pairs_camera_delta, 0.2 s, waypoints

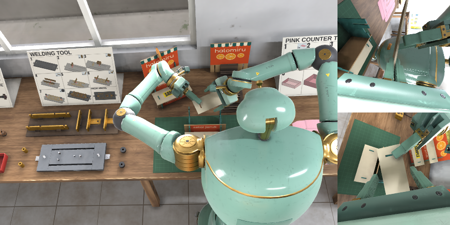R 184 -54 1489, -43 33 84, -41 -90 14, 82. L 126 -47 1502, 76 64 -12, 3 -22 -98, 4. Base. Camera 1507, -10 -51 -86

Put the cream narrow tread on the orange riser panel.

R: position x=-5 y=+4 z=+10 rotation rx=+0.1 ry=-0.1 rz=+0.1 | L: position x=+0 y=+0 z=+0 grip=-4 | base forward=+0 left=+0 turn_left=+0.0
